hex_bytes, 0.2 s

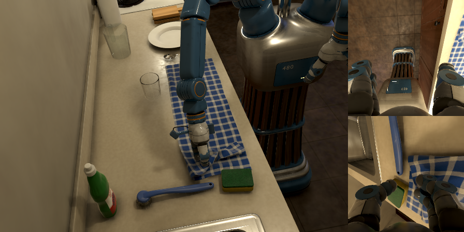R 1 776 588, 8 84 -54, -12 54 83, 32, tips 0 -28 116, 15 27 117, -15 27 117. L 408 600 733, 0 100 0, -99 0 -14, 115, tips 0 72 116, 15 -71 117, -15 -71 117. Camera 850, -8 70 71, 99 12 0

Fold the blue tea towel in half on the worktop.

7D48D26F96A880C7F8B7C800800800800800800800800800800800800800800800000800800800800800800800800800
